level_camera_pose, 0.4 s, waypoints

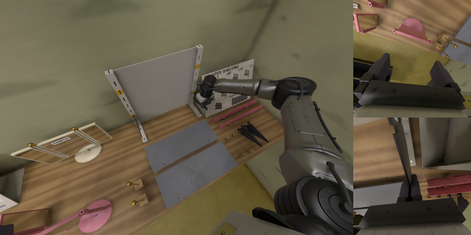R 168 605 476, 0 100 0, 89 0 45, 3. L -389 327 -108, 0 100 0, 82 0 57, 94. Head -35 58. Camera 736, 0 85 53, 100 0 0
R542651369500600500589500545003 L403582223500600500582500557094 E500500

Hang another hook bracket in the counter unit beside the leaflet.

R541651370500600500589500545000 E501500
